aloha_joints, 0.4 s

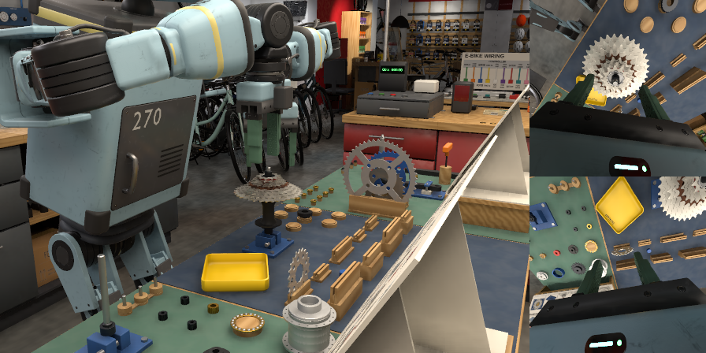R joints 108 37 -80 106 -83 101 -110, 439 -159 263, 0 0 -100, 0 100 0, 56. L joints 115 20 -97 114 98 -84 32, 356 30 200, 0 1 -100, 88 47 0, 79. Torso joints 491. Camera 833 -931 451, -44 86 -26, 89 45 0
[2.002, 0.343, -1.687, 1.992, 1.715, -1.458, 0.554, 0.72, 1.880, 0.653, -1.389, 1.853, -1.454, 1.771, -1.927, 0.51, 0.491]

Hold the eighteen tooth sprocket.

[1.979, 0.334, -1.715, 1.996, 1.679, -1.424, 0.557, 0.76, 1.875, 0.653, -1.391, 1.851, -1.456, 1.768, -1.929, 0.51, 0.492]
